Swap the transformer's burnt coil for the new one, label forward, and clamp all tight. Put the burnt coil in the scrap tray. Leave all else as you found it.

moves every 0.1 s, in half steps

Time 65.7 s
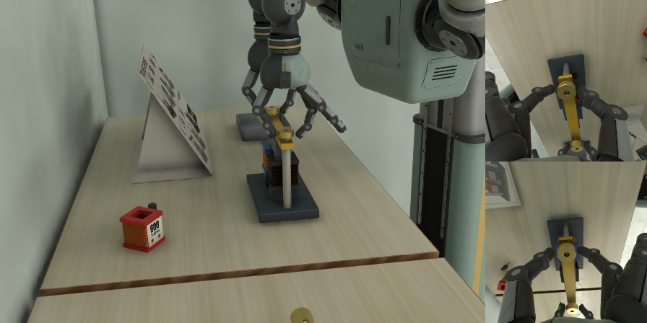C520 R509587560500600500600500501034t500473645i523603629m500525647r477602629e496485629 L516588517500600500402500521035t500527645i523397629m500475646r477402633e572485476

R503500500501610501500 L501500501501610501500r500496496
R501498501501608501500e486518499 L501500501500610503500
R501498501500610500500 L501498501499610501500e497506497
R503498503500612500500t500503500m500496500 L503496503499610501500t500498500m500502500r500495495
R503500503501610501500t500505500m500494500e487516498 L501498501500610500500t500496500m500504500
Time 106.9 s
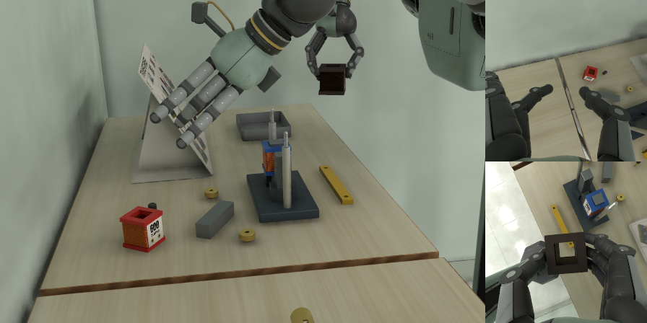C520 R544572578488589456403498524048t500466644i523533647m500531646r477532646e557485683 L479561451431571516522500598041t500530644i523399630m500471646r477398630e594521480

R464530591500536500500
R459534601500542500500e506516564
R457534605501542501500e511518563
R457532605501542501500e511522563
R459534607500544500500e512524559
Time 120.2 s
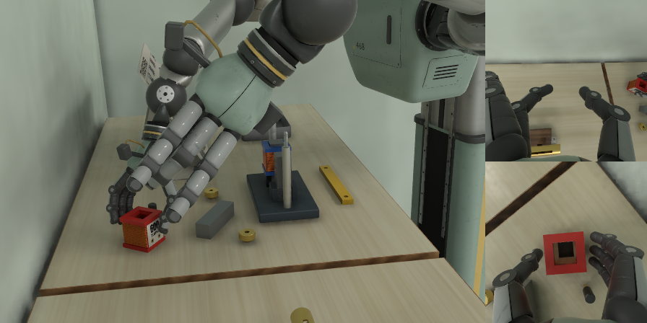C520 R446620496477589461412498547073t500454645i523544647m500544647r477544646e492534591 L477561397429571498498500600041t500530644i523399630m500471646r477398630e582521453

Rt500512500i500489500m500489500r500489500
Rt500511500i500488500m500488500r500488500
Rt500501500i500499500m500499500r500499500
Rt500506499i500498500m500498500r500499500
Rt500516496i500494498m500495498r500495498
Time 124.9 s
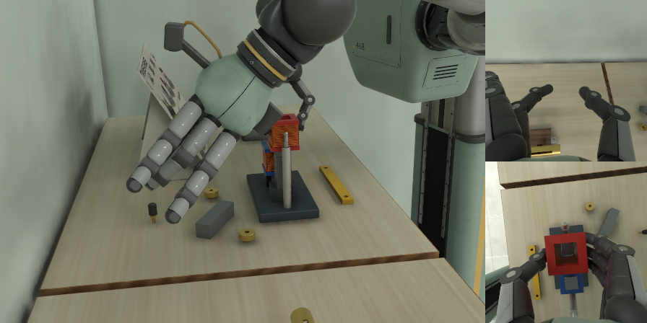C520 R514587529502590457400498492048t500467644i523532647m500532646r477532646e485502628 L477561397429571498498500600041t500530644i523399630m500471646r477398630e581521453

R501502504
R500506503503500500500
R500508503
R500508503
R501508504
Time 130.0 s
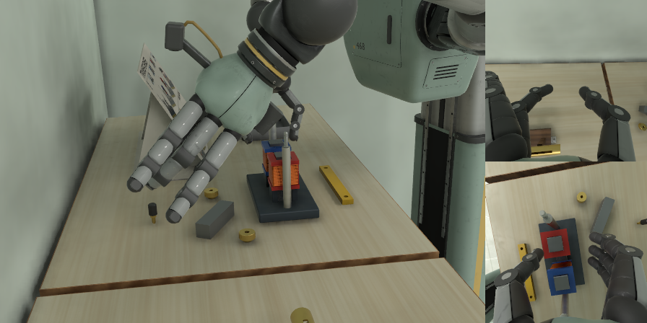C520 R506592533499591459400498499070t500455645i523543647m500543647r477542646e483506630 L477561397429571498498500600041t500530644i523399630m500471646r477398630e581521453

R417496509504524499500i500495500m500495500r500495500e499498511
R420510486506526500500t500504500i500495500m500495500r500495500
R433522461504526502500i500498500m500498500r500498500
R450538440504526502500t500510498i500493499m500493499r500493499
R460548428503526503500t500502500i500498500m500498500r500499500
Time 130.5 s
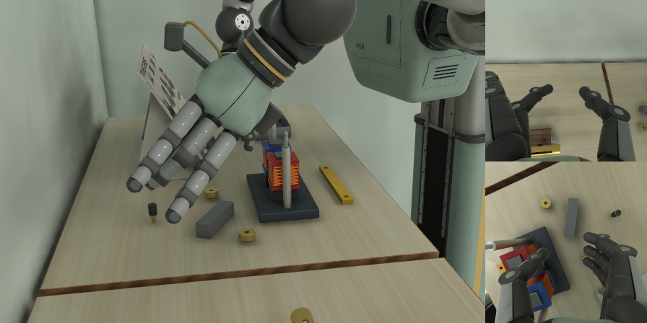C520 R486597526491593464402498522054t500464645i523535647m500535647r477534646e484508623 L477561397429571498497500600041t500530644i523399630m500471646r477398630e581521453

R469554429503526503500t500509498i500495499m500495499r500496499
R477548438501522501500t500497500i500501500m500501500r500502500
R484534455500516503500
R492522473500510503500t500496501r500502501
R499508490499506501500
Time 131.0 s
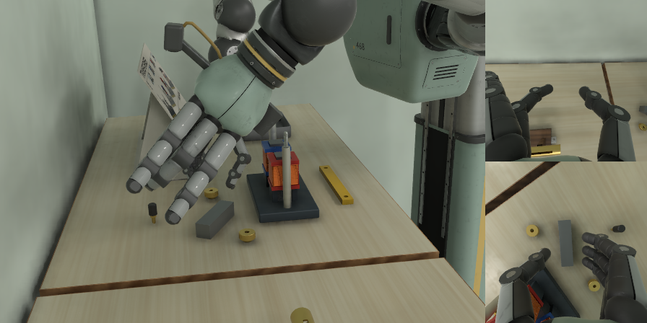C520 R480608511484594469408497538051t500465645i523533646m500534646r477534646e487516605 L477561397429571498498500600041t500530644i523399630m500471646r477398630e581521453

R500502500499502501500
hold
hold
R501512501
R501530501
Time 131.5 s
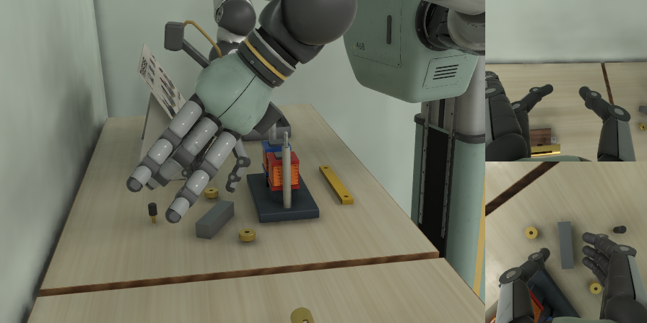C520 R479609511483593469408496539052t500464645i523533646m500534646r477534647e487517604 L477561397429571498498500600041t500530644i523399630m500471646r477398630e581521453

R499550501
R499560501
R500556503
R503544503
R503528503
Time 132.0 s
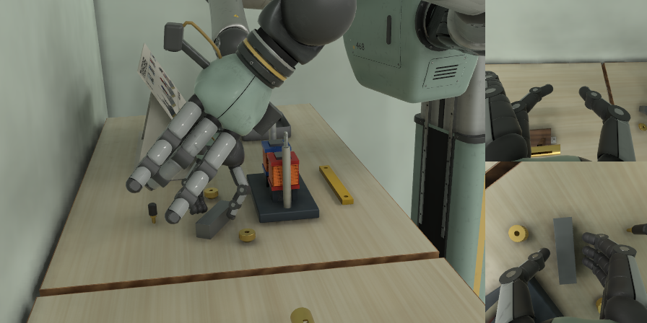C520 R479624511483593469408496539052t500464645i523533646m500534646r477534647e486526602 L477561397429571498498500600041t500530644i523399630m500471646r477398630e581521453

R503514503t500502500i500498500m500499500r500498500
Rt500505500i500495500m500495500r500494500
R500498503499502499500t500509500i500492500m500492500r500491500
Rt500511500i500489500m500489500r500489500
R501498501500500500500t500512500i500488500m500488500r500488500
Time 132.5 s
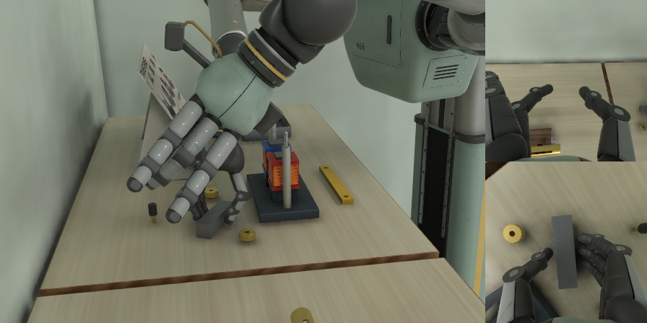C520 R479626511483593468408497540038t500471645i523526647m500527646r477527647e486527602 L477561397429571498498500600041t500530644i523399630m500471646r477398630e581521453

Rt500503500i500499500m500500501r500499500
Rt500509497i500496499m500496499r500495499
Rt500518493i500492497m500492497r500491497
Rt500526488i500486495m500486495r500485495
R501492504t500520492i500489497m500491497r500489496
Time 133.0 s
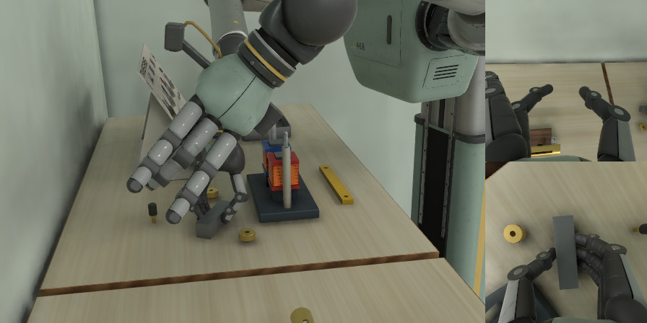C520 R479626511483593469408497539025t500478644i523521646m500521646r477521646e486527601 L477561397429571498498500600041t500530644i523399630m500471646r477398630e581521453

R501482504t500520492i500489497m500490498r500488497
R500460503t500522491i500488497m500490497r500488496
R501440501499498501500t500524489i500486495m500488496r500486495
R503434503t500527487i500484494m500486495r500484494
R501446504t500528486m500485495r500483494
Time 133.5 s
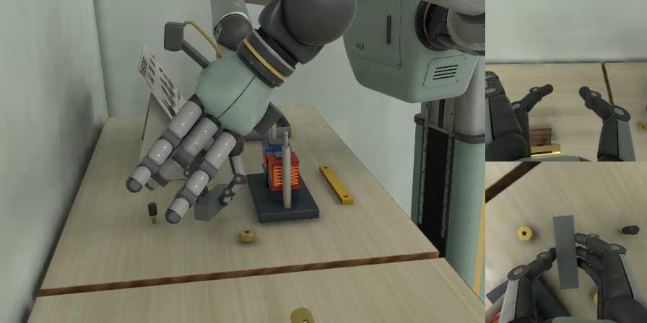C520 R479615511483593468408496539024t500479644i523521646m500521646r477521646e487521603 L477561397429571498498500600041t500530644i523399630m500471646r477398630e582521453

R501468504
hold
hold
hold
R508482509500498500500
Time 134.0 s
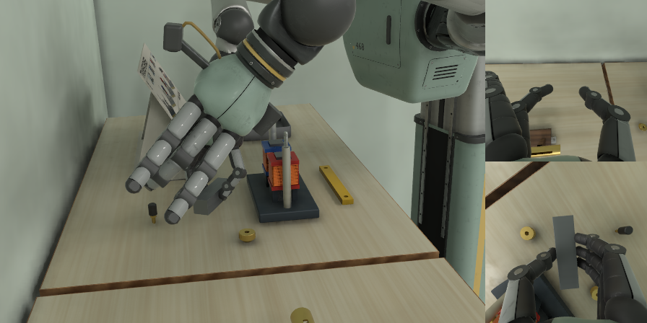C520 R479613511483593469408496539024t500479644i523521646m500521646r477521646e487520604 L477561397429571498498500600041t500530644i523399630m500471646r477398630e582521453

R515468514500494500500
R523446523500488500500
R532426530500482500500
R539410538499478501500
R546404542500474500500
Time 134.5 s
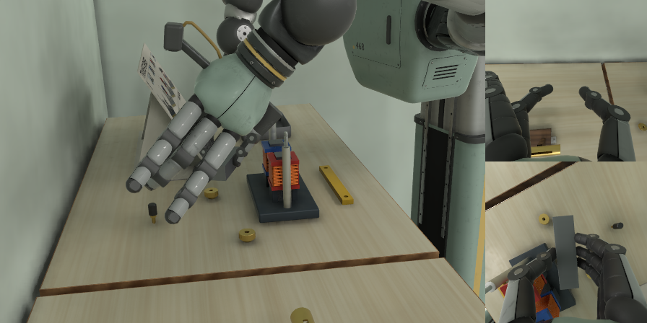C520 R487596518487593466403496524024t500479644i523521646m500521646r477521646e487510612 L477561397429571498498500600041t500530644i523399630m500471646r477398630e582521453

R548408545500474500500
R551420548499474499500
R561440556501474499500
R569462562501474499500
R573478564500476500500e500482545
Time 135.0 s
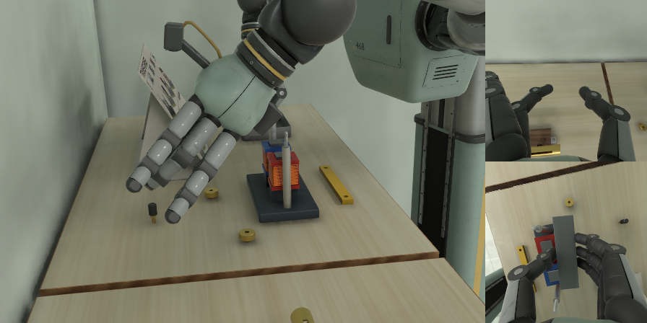C520 R503581531496593464400496500024t500479644i523521646m500521646r477521646e487499627 L477561397429571498498500600041t500530644i523399630m500471646r477398630e581521453

R566490559500480500500e501488540
R548496545501484499500e500494527
R532496530500490497500e498502515
R515494514499496499500e498500507
hold
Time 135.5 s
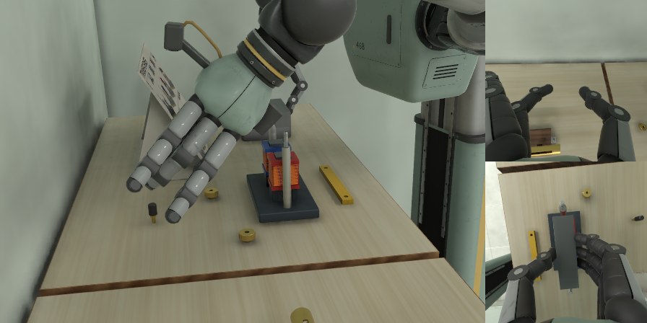C520 R512581539500593464401496490024t500479644i523521646m500521646r477521646e487498634 L477561397429571498498500600041t500530644i523399630m500471646r477398630e581521453

hold
hold
R503502506
R503512506500500500500
R503526503
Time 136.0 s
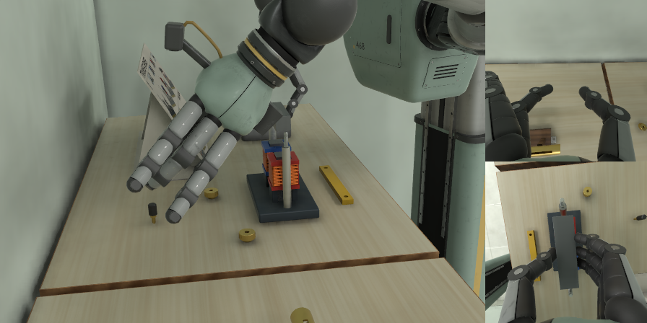C520 R512584539500593464401496490024t500479644i523521646m500521646r477521646e487498634 L477561397429571498498500600041t500530644i523399630m500471646r477398630e581521453

R503536503
R503540503
R501536504
R501530504
R501522504t500527487i500483494
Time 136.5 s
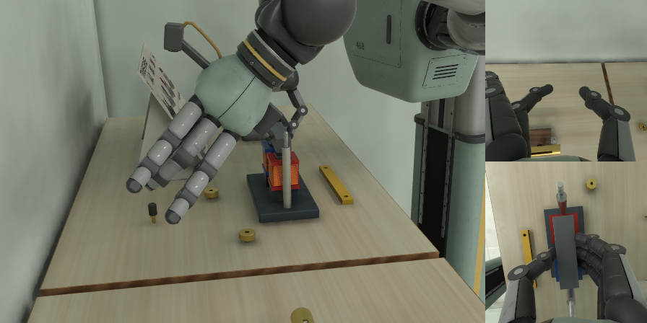C520 R512595539500593464401497490024t500479644i523521646m500521646r477521646e484504630 L477561397429571498498500600041t500530644i523399630m500471646r477398630e581521453

R503512503
R503502503
R501498504
R501502504t500521492i500488496m500489497r500487496
R501502504500502500500t500507498i500496499m500496499r500496499
Rt500499500i500501500m500501500r500501500
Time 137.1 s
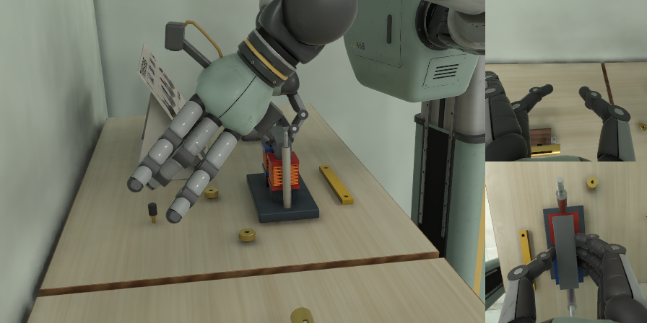C520 R512596539500593464400496491025t500478644i523521646m500521646r477521646e483506630 L477561397429571498498500600041t500530644i523399630m500471646r477398630e581521453

hold
Ri500501500m500501500r500501500
Rt500499500i500501500m500501500
Rt500498500i500503500m500503500r500503500
R503500503500498500500t500493500i500507500m500507500r500508500
